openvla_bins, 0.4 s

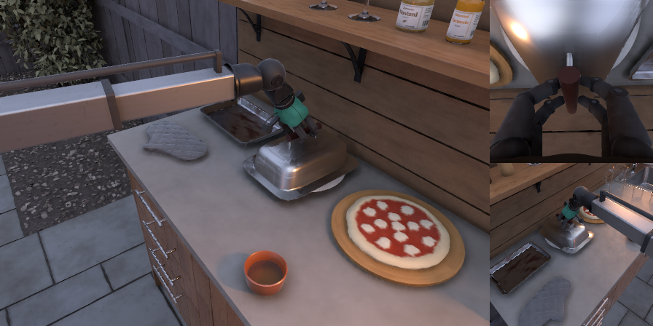R 165 -82 1007, 43 51 75, -58 -48 66, 17, tips 18 -15 147, 18 18 147, -18 18 147, -18 -18 147. Camera 656, 0 -81 -59

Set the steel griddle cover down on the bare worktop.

128 128 128 128 128 128 16 128 131 128 128 127 128 128 127 128 128 128 128
